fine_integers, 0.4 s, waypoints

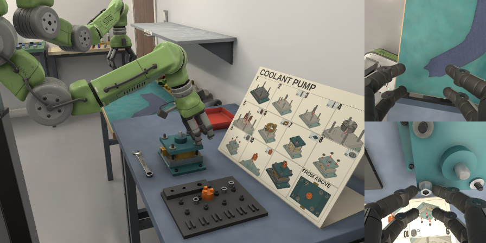R 540 -82 94, 36 7 -93, -20 98 0, 19, tips 19 -17 147, 18 17 146, -18 17 146, -18 -17 146. L 296 560 170, 0 0 -100, 92 39 0, 55, tips 19 35 146, 18 -36 146, -18 -35 147, -18 35 146. Base. Camera 369 -899 481, 13 92 -38, 99 -14 -1
53953,-8195,9422,-2730,27525,555,1877,1867,-1730,14662,1842,1746,14635,-1842,1724,14636,-1842,-1703,14638,29568,56042,16993,17396,26156,-15,5470,1867,3506,14623,1842,-3564,14640,-1842,-3514,14660,-1842,3527,14612,0,0,0

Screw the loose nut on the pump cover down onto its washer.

53148,-7168,9433,-14895,23757,2891,1800,1868,-1703,14659,1842,1762,14629,-1842,1699,14645,-1842,-1706,14640,29565,56055,16991,17398,26160,-10,5466,1871,3485,14619,1842,-3619,14630,-1842,-3489,14656,-1842,3538,14617,-15,19,3
